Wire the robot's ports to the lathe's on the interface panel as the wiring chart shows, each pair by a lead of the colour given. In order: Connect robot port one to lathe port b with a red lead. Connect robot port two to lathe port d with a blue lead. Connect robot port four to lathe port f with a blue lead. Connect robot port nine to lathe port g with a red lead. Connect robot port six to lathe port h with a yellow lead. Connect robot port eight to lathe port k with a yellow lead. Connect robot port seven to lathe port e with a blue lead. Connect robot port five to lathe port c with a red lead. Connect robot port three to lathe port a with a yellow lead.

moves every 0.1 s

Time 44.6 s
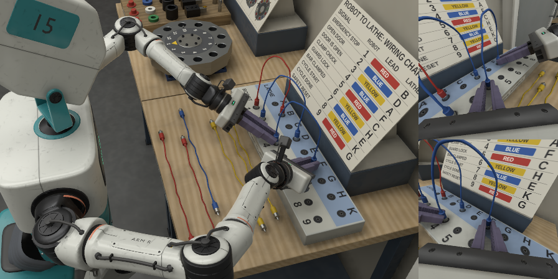C544 R572733463562548563572499430013e500682355 L549733486583546468463501407013e440690559

R500509499 L500509500e503492497
R500503499 L500504500
R500500499 L500500500
R500498499 L500498500
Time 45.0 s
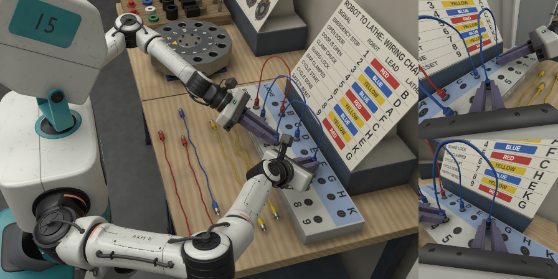C544 R572733463561550562572500430013e500680355 L549733486581549468463500407013e440687558

hold
hold
R500498499500500500510 L500497500500500500510
hold
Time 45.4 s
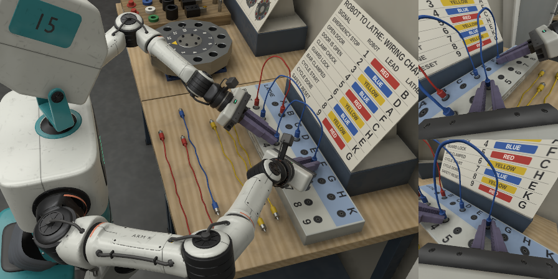C544 R572733463560551562572500430013e500679356 L549733486580550468463500407013e440686558

hold
R500498499500501499500
R499499500 L499498500
hold
